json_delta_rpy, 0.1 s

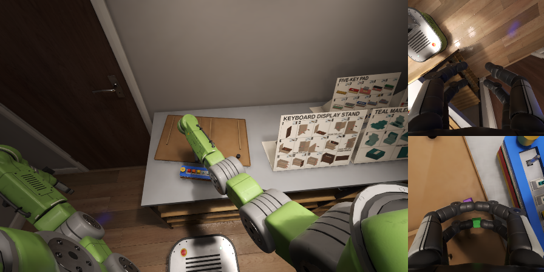R 534 -66 11, -20 -35 -92, -87 49 0, 0, tips 18 -8 130, 18 4 130, -18 14 130, -18 -13 131. L 363 535 139, 0 0 -100, 54 84 0, 31, tips 18 23 147, 18 -23 147, -18 -24 146, -18 23 146. Base. Head -6 52. Camera 108 -5 764, 61 -6 -79, -10 -100 0

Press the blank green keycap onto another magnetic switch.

{"right": {"position": {"x": 0.1, "y": 0.0, "z": 3.0}}, "left": {"grip": 0.25}}
